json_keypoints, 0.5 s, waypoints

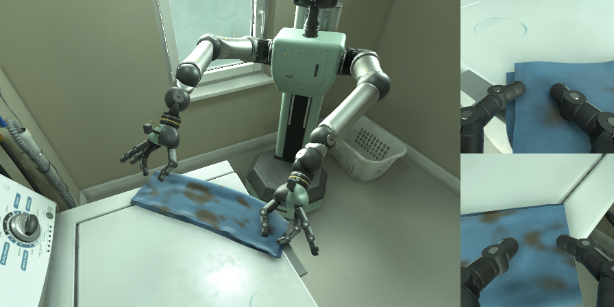R 904 -293 983, 76 -2 -65, -3 -100 -1, 36, tips 0 -28 145, 23 103 129, 0 26 146, -23 102 129. L 947 87 937, 93 -16 -34, -20 -98 -8, 23, tips 0 21 145, 23 -103 129, 0 -19 147, -23 -102 129. Camera 1307 128 1537, -68 -29 -67, -37 93 -3
{"right": {"points": [813.0, -290.9, 1060.1, 905.4, -264.9, 982.8, 903.5, -321.1, 982.2], "thumb": [0.0, -27.6, 144.8], "index": [23.0, 102.5, 129.0], "middle": [0.0, 26.3, 146.3], "ring": [-23.0, 102.5, 129.0]}, "left": {"points": [835.8, 106.7, 977.7, 942.8, 66.5, 935.3, 951.2, 108.3, 938.6], "thumb": [0.0, 21.4, 144.8], "index": [23.0, -102.6, 129.1], "middle": [0.0, -19.2, 147.0], "ring": [-23.0, -102.2, 129.2]}}

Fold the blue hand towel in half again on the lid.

{"right": {"points": [813.0, -291.1, 1060.0, 905.5, -265.0, 982.7, 903.6, -321.5, 982.1], "thumb": [0.0, -27.3, 144.7], "index": [23.0, 101.6, 129.1], "middle": [0.0, 26.4, 146.2], "ring": [-23.0, 103.3, 129.3]}, "left": {"points": [834.9, 109.1, 977.7, 941.8, 69.3, 935.1, 950.1, 110.2, 938.4], "thumb": [0.0, 20.5, 145.1], "index": [23.0, -102.9, 129.5], "ring": [-23.0, -102.1, 129.3]}}
